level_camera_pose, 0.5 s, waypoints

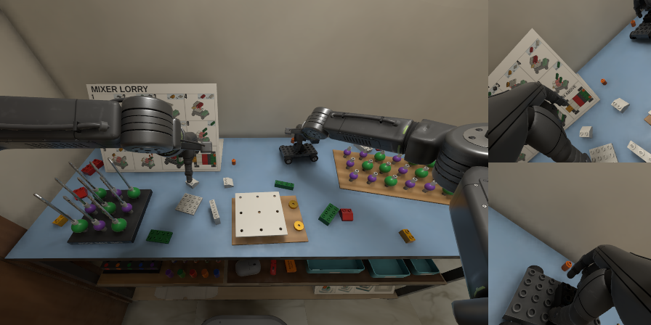R 199 463 543, -6 100 7, 12 -6 99, 30, tips 12 10 105, 13 68 105, 5 36 63, -8 34 55, -18 33 50. L -127 335 322, 0 100 0, 0 0 -100, 61, tips 13 11 103, 13 -89 104, 5 -37 62, -8 -33 56, -18 -32 50. Base. Head 0 46. Camera 522, 0 72 70, 100 0 0
R550616386494600507512494599030t500500500i500500500m500500500r500500500l500500500 L468584330500600500500500400061t500500500i500500500m500500500r500500500l500500500 B500500500 E500500

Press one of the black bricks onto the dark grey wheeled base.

R534618382495600507521494598029t500501500 Lm500500501r500499499
